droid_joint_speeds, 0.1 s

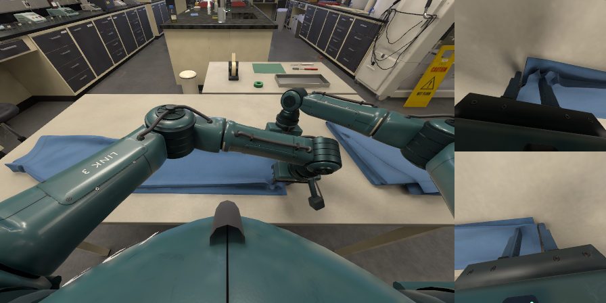R joints 78 37 -87 83 93 -89 -134, 484 -180 16, -19 9 -98, -1 -100 -9, 36. L joints 83 -20 -99 78 69 -89 99, 367 -175 17, 29 8 -95, 0 100 9, 36. Torso joints 324. Base. Head 0 48. Camera 107 0 451, 67 0 -74, 0 -100 0

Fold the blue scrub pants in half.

[0.00, -0.04, -0.01, 0.00, -0.02, 0.00, 0.06, 0.70, -0.01, 0.07, 0.02, 0.06, 0.01, 0.02, 0.00, 0.69, 0.000, 0.000, 0.000, 0.00, 0.00, 0.00]
